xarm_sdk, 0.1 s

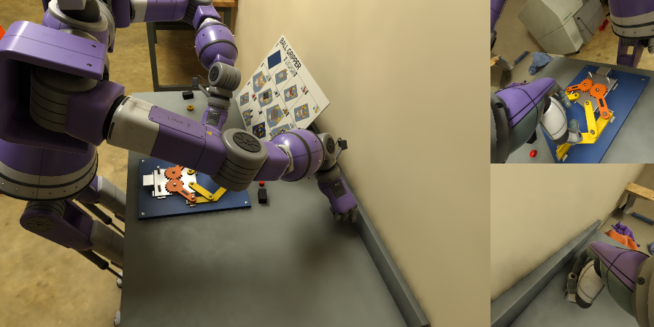R 664 -233 854, 24 7 -97, 26 -97 0, 5, tips 18 32 106, 18 60 108, 7 44 67, -10 41 59. L 309 -9 919, -3 2 -100, 41 91 1, 17, tips 17 -25 107, 17 -69 108, 6 -44 74, -10 -40 66. Base. Camera 212 -702 1575, 22 68 -70, 97 -21 10
right.set_servo_cartesian([664.4, -233.3, 853.9, -179.8, -14.1, 15.1])
right.set_gripper_position(44)
right.move_thumb(17.7, 31.7, 105.9)
right.move_index(18.1, 59.6, 107.8)
right.move_middle(6.5, 43.7, 66.7)
right.move_ring(-10.0, 40.5, 59.0)
left.set_servo_cartesian([309.1, -8.5, 919.2, 179.6, -2.0, 156.1])
left.set_gripper_position(147)
left.move_thumb(17.4, -24.7, 106.5)
left.move_index(17.0, -69.0, 107.8)
left.move_middle(6.4, -43.6, 74.5)
left.move_ring(-10.0, -40.3, 65.9)
base.move(0.0, 0.0, 0.0)

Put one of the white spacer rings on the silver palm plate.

right.set_servo_cartesian([664.4, -233.3, 858.9, -179.8, -14.1, 15.1])
right.set_gripper_position(0)
right.move_thumb(17.9, 34.8, 105.2)
right.move_index(19.1, 54.9, 106.6)
right.move_middle(6.5, 43.7, 65.5)
right.move_ring(-10.0, 41.3, 58.6)
left.set_servo_cartesian([309.0, -8.5, 919.1, 179.6, -2.0, 156.1])
left.set_gripper_position(149)
left.move_thumb(17.6, -24.2, 106.5)
left.move_index(16.6, -69.1, 107.8)
left.move_middle(6.3, -43.9, 74.5)
left.move_ring(-10.0, -40.7, 65.4)
